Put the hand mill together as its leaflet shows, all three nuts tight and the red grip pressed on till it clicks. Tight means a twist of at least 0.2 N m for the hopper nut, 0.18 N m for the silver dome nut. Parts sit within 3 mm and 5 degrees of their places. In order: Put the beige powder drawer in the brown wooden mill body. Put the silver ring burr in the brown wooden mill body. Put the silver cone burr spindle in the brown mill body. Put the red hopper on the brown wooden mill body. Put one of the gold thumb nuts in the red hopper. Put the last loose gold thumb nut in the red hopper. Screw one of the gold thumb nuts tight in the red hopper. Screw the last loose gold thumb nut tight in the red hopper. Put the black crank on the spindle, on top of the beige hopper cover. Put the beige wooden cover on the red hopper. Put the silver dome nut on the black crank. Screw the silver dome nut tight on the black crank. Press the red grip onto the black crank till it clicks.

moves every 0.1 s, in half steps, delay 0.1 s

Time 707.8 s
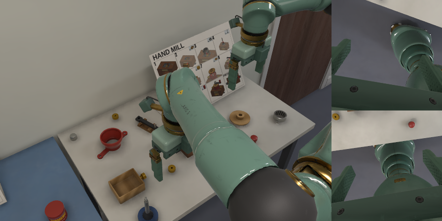C543 R554643436500600500577500564110e619597466 L504649364501600500577499564110e527579296

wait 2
L496498496503494500500
L487498493507488499500
R501498499 L478498485510480496500e494526470
R501498499 L471502481514470495500e488538459
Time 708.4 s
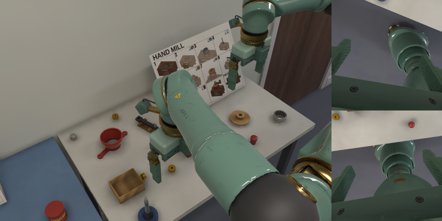C543 R554643436500600500577500564110e619597466 L502649363501600503573497568110e527580294

L464506477517464492500e488548450
L460510475520458489500e487558449
L457520475522454485500e483572447
L458530479522452479500e476582451
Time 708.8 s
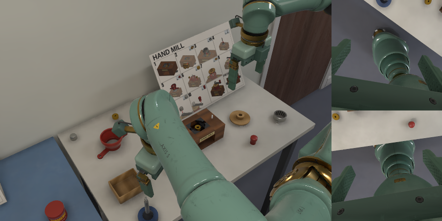C543 R554643436500600500577500564110e619597467 L493651358506598520547479586110e524594282

L459542486522450474500e468594458
L463554496519452471500e464598471
L467564512515456466500e456604486
L474570531509460463500e448608503
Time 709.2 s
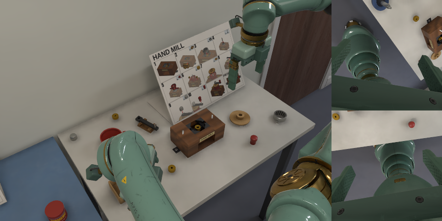C543 R554643436500600500577500564110e619597467 L485662357517591537509461592110e516615276

L482574548504464463500e443602521
L491572563498470466500e440588541
L498568576492474469500e436572558
L504562588485478473500e436560575
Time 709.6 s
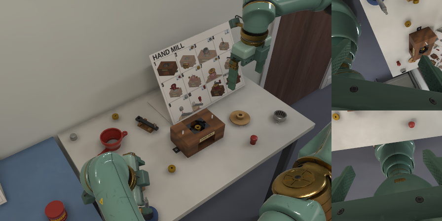C543 R554643436500600500577500564110e619597467 L483677370531585542478464590110e504634284

L508554589479482481500e439546586
L508542586475486491500e446522591
L505530581472486499500e453490595
L500520572469486505500e461472592
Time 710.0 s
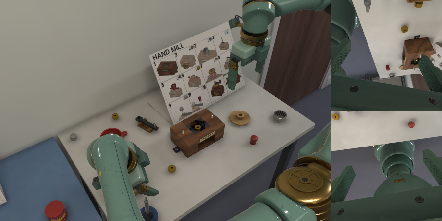C543 R554643436500600500577500564110e619597466 L484687388535589530465483592110e492639303

L492510561470486512500e471464588
L485502548471484519500e481458576
L479494536474484522500e488452569
L474488528477484525500e494450561
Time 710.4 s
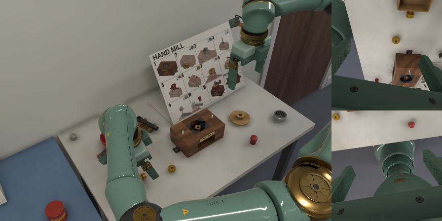C543 R554643436500600500577500564110e619597466 L481688399522597513456498590110e487630320

L470482521480484525500e499450551
L471480513484484524500e506456541
L474480508488488520500e505464531
L480482505493492515500e505472520
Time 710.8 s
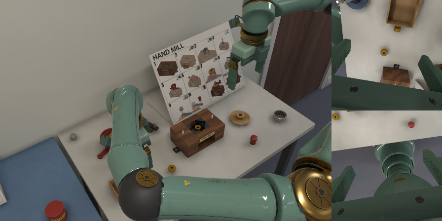C543 R554643436500600500577500564110e619597466 L475684402504600502446501584110e488621329

L487488501496494510500e504480513
Le501494504
L500498500
hold
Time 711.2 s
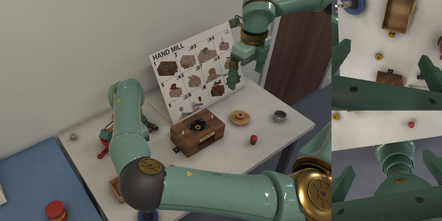C543 R554643436500600500577500564110e619597467 L473683402500600500444500583110e488619331

hold
hold
hold
hold
L501498499
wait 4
R502500496497502500500
R500500492494504503500e503500503
